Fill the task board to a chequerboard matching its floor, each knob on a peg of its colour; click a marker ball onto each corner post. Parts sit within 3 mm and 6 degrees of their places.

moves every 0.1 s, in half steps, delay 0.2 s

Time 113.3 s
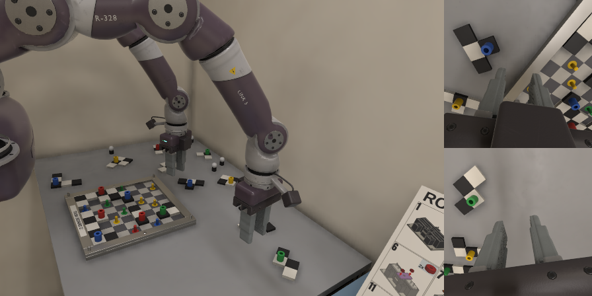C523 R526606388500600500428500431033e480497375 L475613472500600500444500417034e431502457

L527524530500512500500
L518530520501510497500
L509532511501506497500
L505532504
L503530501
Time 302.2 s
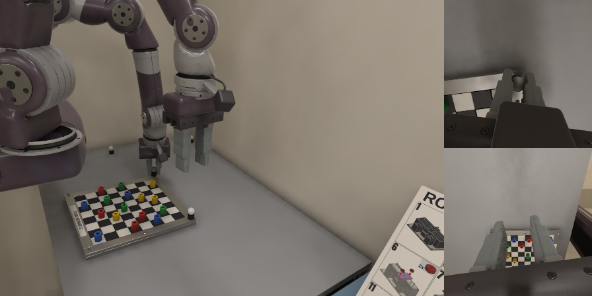C523 R493562379500600500428500430033e448451379 L452623487491595529596500528018e440501467

L498492501
L498496501
hold
hold
hold
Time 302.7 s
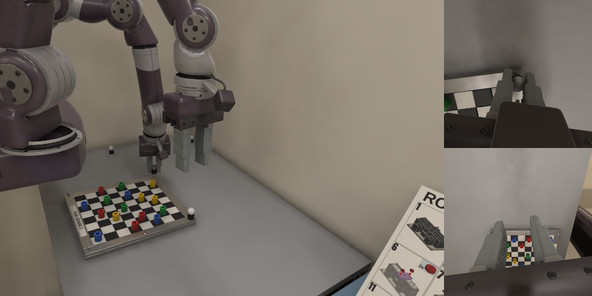C523 R493562379500600500428500430033e448451379 L452621487491595530596500528018e440499467

L494500499
L493502497
L496504498
L498506497
L499506498
L497506499
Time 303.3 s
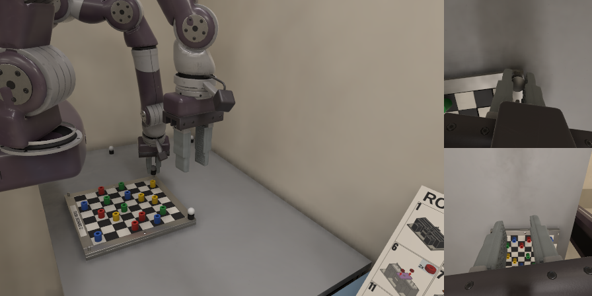C523 R493562379500600500428500430033e448451379 L452622487491595530596500528018e440500467

L496504498
L496502498
hold
hold
L496502501
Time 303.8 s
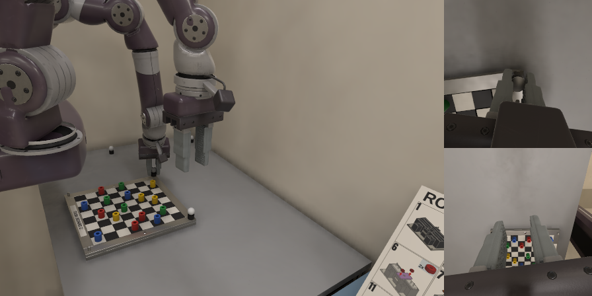C523 R493562379500600500428500430033e448451379 L452623486491595530596500528018e440501466

hold
L496504501
L496506501
L496506501
L497504499
L496504501
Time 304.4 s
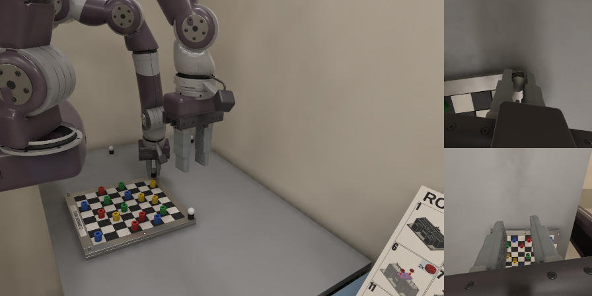C523 R493562379500600500428500430033e448451379 L452625486492595530596500528018e440503467

L496506501
L496510501
L496512501
L496514501
L496516501
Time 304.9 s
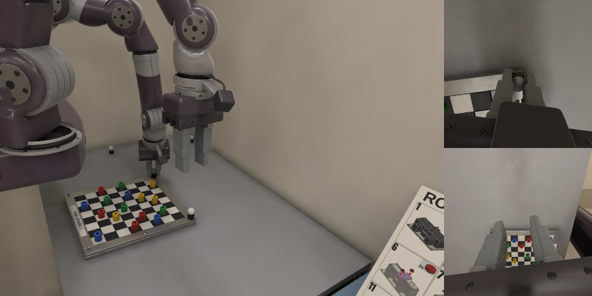C523 R493562379500600500428500430033e448451379 L452625487492595530596500528018e440503467

L496518501
hold
L497518499
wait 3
L496516501
L496514501
L496512501
L496510501
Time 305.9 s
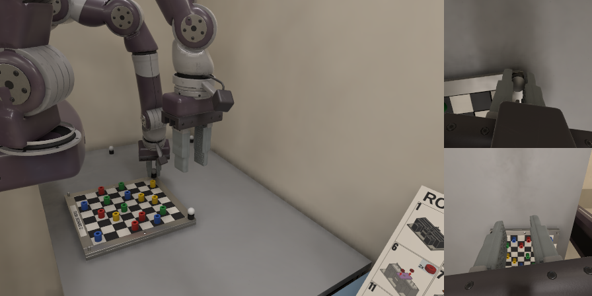C523 R493562379500600500428500430033e448451379 L452625487492595531596499528018e440503466

L496508501
L496506501
L496502501
L496500501
L496498501
hold
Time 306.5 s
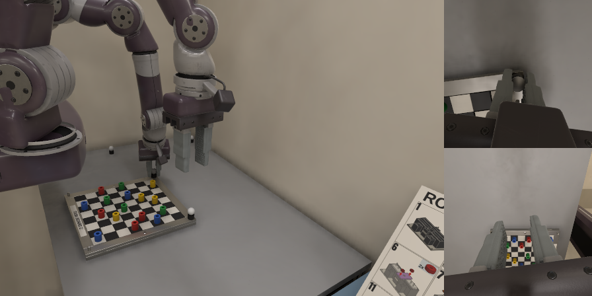C523 R493562379500600500428500430033e448451379 L452625487492595530596500528018e440503467

hold
L494496499
hold
hold
hold
hold
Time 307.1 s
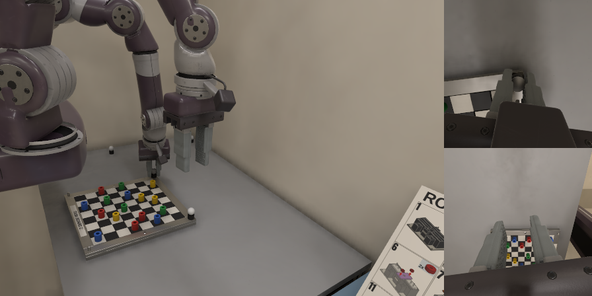C523 R493562379500600500428500430033e448451379 L452625487492595530596499528018e440503467

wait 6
L494494499498500501522
hold
hold
L498500501
hold
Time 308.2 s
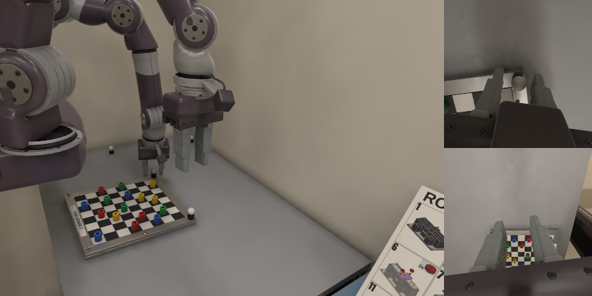C523 R493562379500600500428500430033e448451379 L452624486492595529596500528040e440502467

hold
hold
hold
L498492501
L500484500
L498472501
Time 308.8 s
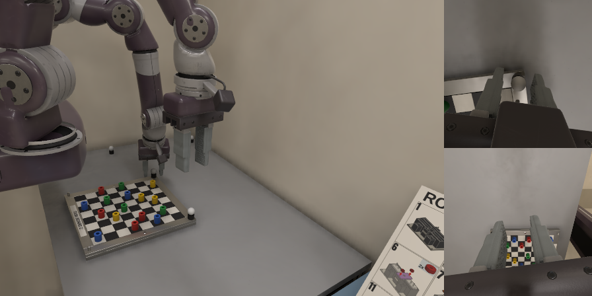C523 R493562379500600500428500430033e448451379 L452624486491595529596500528040e440502467

L495464503
L499458513500504500500
L504458528503508501500
L509472551503516501500
L518484575501524502500
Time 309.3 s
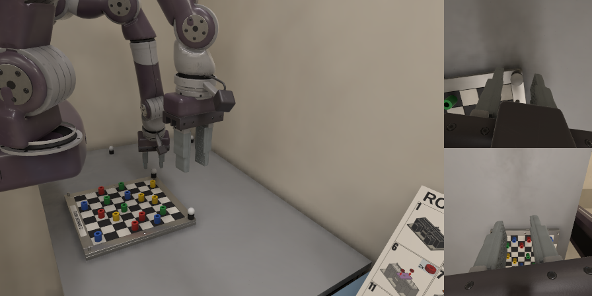C523 R493562379500600500428500430033e448451379 L452615488492595529597500526040e437493469

L520494590501528502500
L522498596502528499500
L523496595503530498500
L524494592504530499500
L524496587504528499500
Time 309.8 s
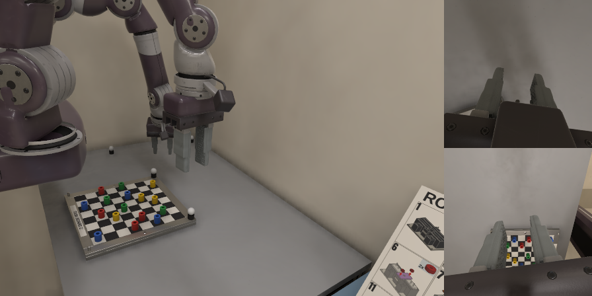C523 R493562379500600500428500430033e448451379 L458612511499595531600500503040e434493484

L523498590503530498500
L522500593503530498500
L521500594504528499500
L522498596503530498500
L522498593503530498500
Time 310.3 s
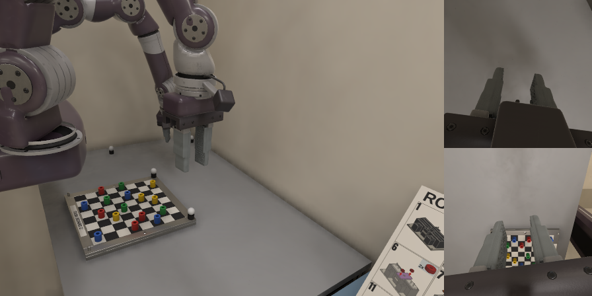C523 R493562379500600500428500430033e448451379 L464612536509594532597500474040e432498500

L522498588503528498500
L520500582502528499500
L523498576502526499500
L523496568503524498500
L519498562503522498500
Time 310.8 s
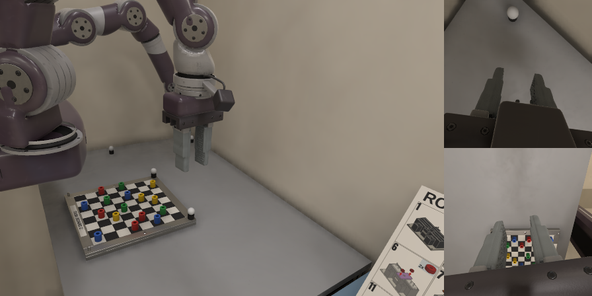C523 R493562379500600500428500430033e448451379 L470612560517594530586500449040e428506512

L516504557502520496500
L512512552502516496500
L511516546502514499500
L510516534502512499500
L506518524502508499500
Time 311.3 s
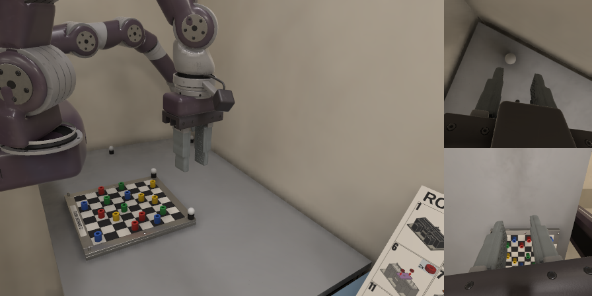C523 R493562379500600500428500430033e448451379 L475614577524593527575500434040e425520519

L502520513502504499500
L498520504
L498514501
L499506498
L499502498
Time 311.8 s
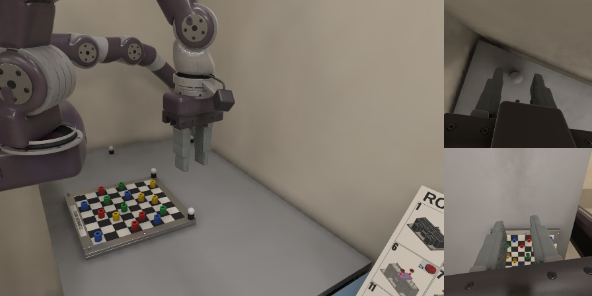C523 R493562379500600500428500430033e448451379 L476620582525593526572500430040e424531520

hold
hold
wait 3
L499498496
hold
hold
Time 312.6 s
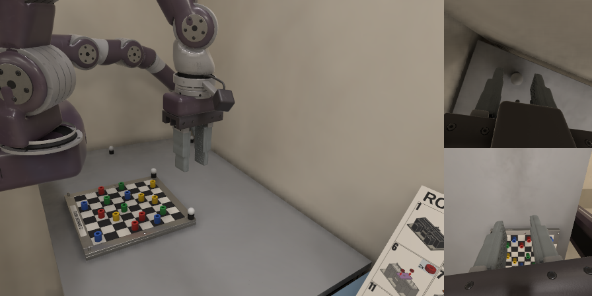C523 R493562379500600500428500430033e448451379 L476620582526593527572500430040e424531520

hold
L499498498
L499502498
L499506498
L499508498
L499514498
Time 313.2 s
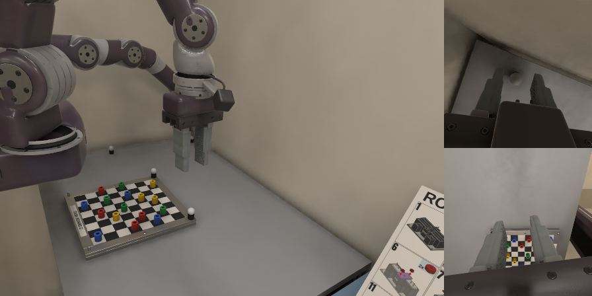C523 R493562379500600500428500430033e448451379 L477621582526593527572500430040e424532520

L499518498
L499518498
L499518498
L497516499
L496512498
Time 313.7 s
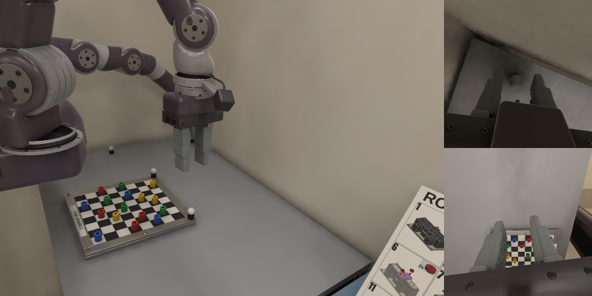C523 R493562379500600500428500430033e448451379 L477627582525593526572500430040e424539519

L497508499
L497504499
hold
hold
L499498498
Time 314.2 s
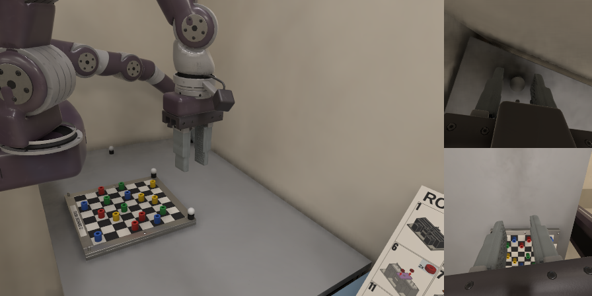C523 R493562379500600500428500430033e448451379 L476629582525593527572500430040e423542519

hold
hold
L499498498500500500460
hold
hold
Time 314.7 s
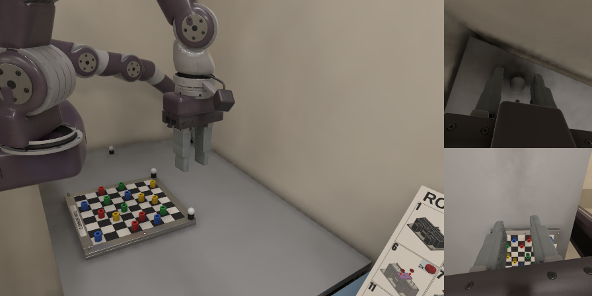C523 R493562379500600500428500430033e448451379 L477629582525593527572500430035e423543519

hold
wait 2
L498492497
L498488497
L499480498
L501472497
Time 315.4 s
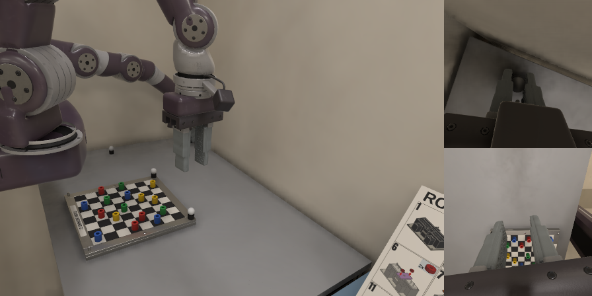C523 R493562379500600500428500430033e448451379 L477628582526593527572500430018e423541519

L497468492
L495464489500498500500
L490460480500494500500
L484462468500490500500
L479466457498486501500
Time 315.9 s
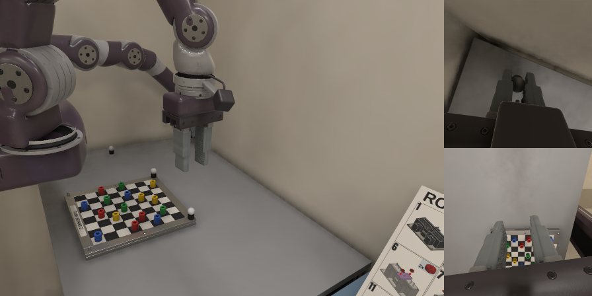C523 R493562379500600500428500430033e448451379 L477622581526593527572500431018e424531520

L474470450498482501500
L471478445498480501500
L468488440498478501500
L467494438498478501500
L470498436498478501500
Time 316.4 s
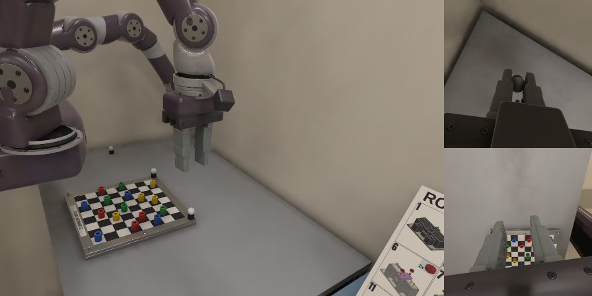C523 R493562379500600500428500430033e448451379 L471614569522593531581500442018e426510516

L468500433500478500500
L469500430500478500500e505476463
L468500433498478501500
L467500435500476500500
L468500437500478500500
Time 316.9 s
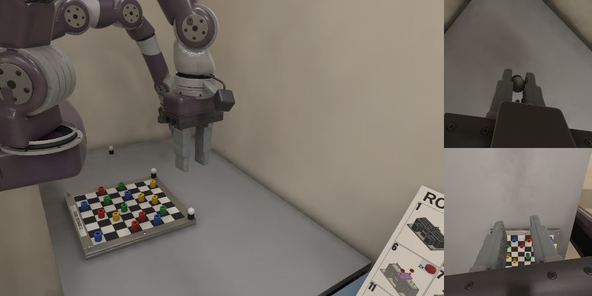C523 R493562379500600500428500430033e448451379 L462613550515593534592500462018e427499505

L470500436499478503500
L468500437499478503500
L468502440500478500500
L468502440500478500500
L468502437500476500500
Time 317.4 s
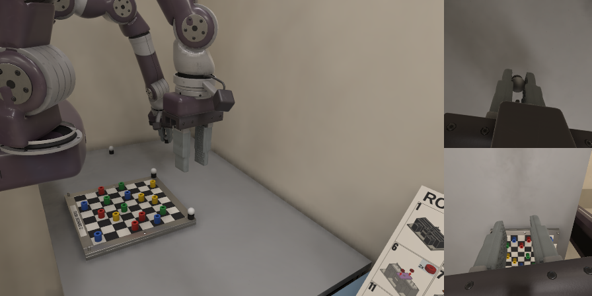C523 R493562379500600500428500430033e448451379 L454613532507593537598500482018e425496492

L468502437500476500500
L468500437498478501500
L472500435498478501500
L475500435500478500500e511492462
L475500435500478500500
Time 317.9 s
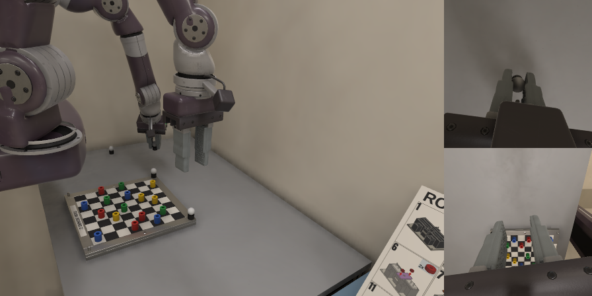C523 R493562379500600500428500430033e448451379 L446613516500593537600500501018e424495483

L473500436498478501500
L471500438498478501500
L471498438500478500500e492498458
Re496502501 L468500437500478500500e483502456
L466502436498478501500e483502459
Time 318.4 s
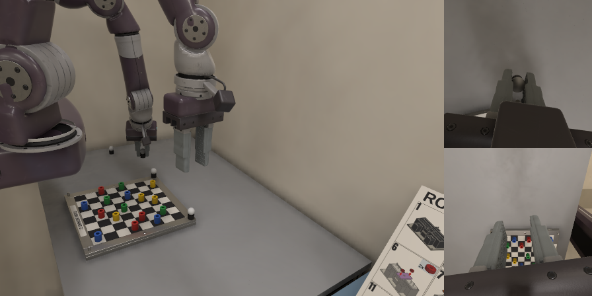C523 R493562379500600500428500430033e449450379 L439613498492593537598500522018e426493472

Re497500499 L470502443498480501500e486502464
L476502449497482499500
L479498454497484499500
Re500498500 L480498458498484501500e491500475
L481500464500486500500
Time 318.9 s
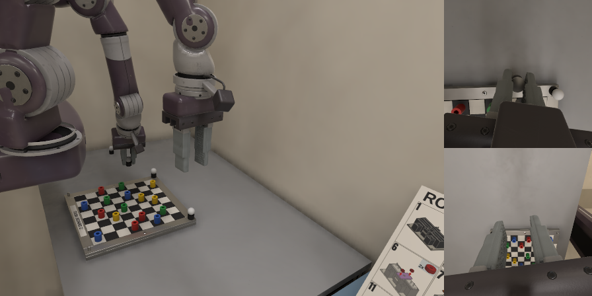C523 R493562379500600500428500430033e448451379 L432613482485593535592500540018e422493460

L485504469500490500500
L488506474498492501500
L491504479498494501500
L494504487500496500500
L496504493499496498500
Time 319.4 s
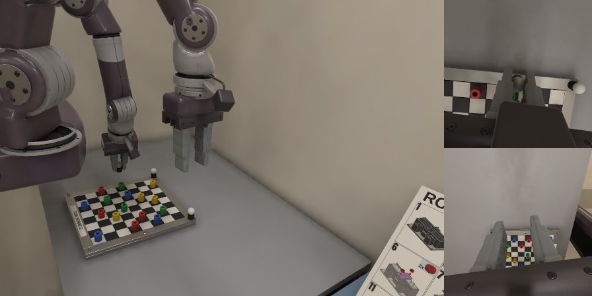C523 R493562379500600500428500430033e448451379 L427614472481593533586500550018e420494454

hold
hold
hold
hold
L498500501
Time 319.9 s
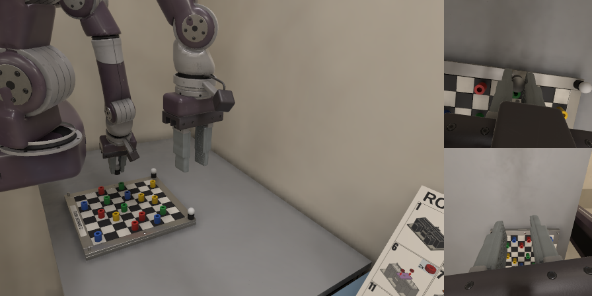C523 R493562379500600500428500430033e448451379 L427615470481593532585500553018e420494453

L499500503
hold
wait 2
B496500500
B485500500
B470500500
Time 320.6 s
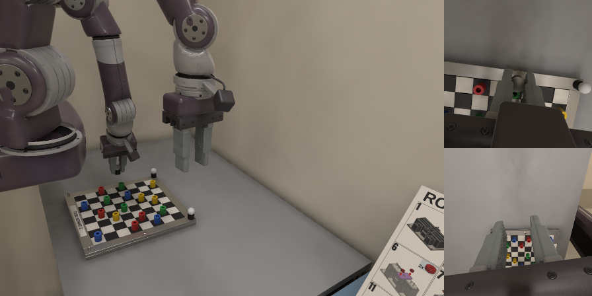C523 R493562379500600500428500430033e448451379 L427615470481593532585500553018e420494453

B457500500
B449501499
B448501499
B452500500
B461500500
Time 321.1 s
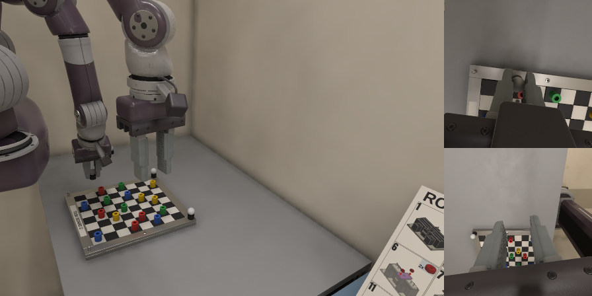C523 R474562366500600500428500431033e432451369 L409614458481593532585499552018e405494443

B475500499
hold
hold
hold
hold
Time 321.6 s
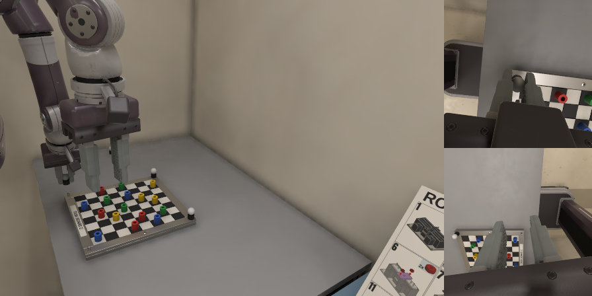C523 R463562359500600500428500431033e419451360 L397615450481593532585500552018e391495434

hold
L493498497
hold
hold
hold
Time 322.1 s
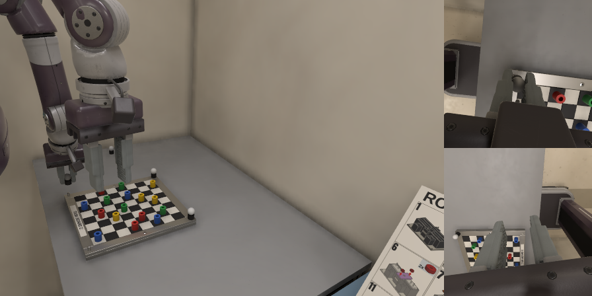C523 R463562359500600500428500431033e419451360 L397615450481593532585500552018e391495434

L498500501
L496502501
L496506498
L496508498
Re501500502 L496510498e493512500
